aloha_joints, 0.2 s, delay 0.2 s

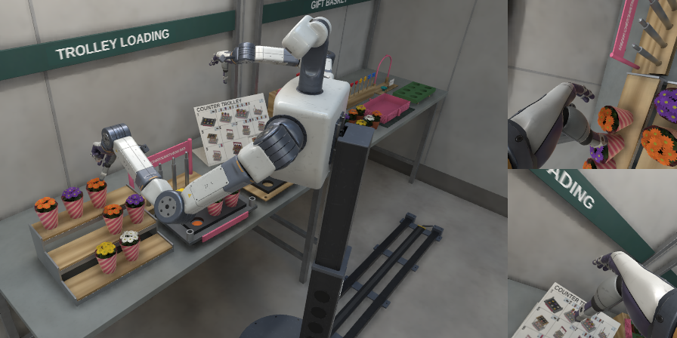R joints 88 82 -82 114 -145 69 -109, 579 -480 485, 37 -21 -90, 78 -45 43, 96, tips 15 -12 123, 21 106 124, 4 106 125, -13 107 122, -28 104 102. L joints 47 21 -30 79 38 -70 -36, 712 181 303, 33 26 -91, -61 79 1, 81, tips 15 2 125, 24 -94 126, 6 -95 125, -10 -40 66, -22 -39 59. Torso joints 932. Base. Camera -211 1174 1132, 29 -80 -53, -93 -37 6
[0.824, 0.368, -0.523, 1.385, 0.655, -1.215, -0.627, 0.85, 0.015, 0.002, 0.125, 0.024, -0.094, 0.126, 0.006, -0.095, 0.125, -0.010, -0.040, 0.066, -0.022, -0.039, 0.059, 1.543, 1.426, -1.432, 1.993, -2.528, 1.207, -1.905, 1.00, 0.015, -0.012, 0.123, 0.021, 0.106, 0.124, 0.004, 0.106, 0.125, -0.013, 0.107, 0.122, -0.028, 0.104, 0.102, 0.932, 0.000, 0.000, 0.000]

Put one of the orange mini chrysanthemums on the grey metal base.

[0.844, 0.357, -0.520, 1.268, 0.672, -1.139, -0.695, 0.85, 0.015, 0.002, 0.125, 0.023, -0.095, 0.126, 0.006, -0.095, 0.125, -0.010, -0.040, 0.065, -0.021, -0.039, 0.059, 1.543, 1.426, -1.432, 1.993, -2.527, 1.206, -1.905, 1.00, 0.015, -0.012, 0.123, 0.021, 0.106, 0.124, 0.004, 0.106, 0.125, -0.013, 0.107, 0.122, -0.028, 0.104, 0.102, 0.932, 0.000, 0.000, 0.000]
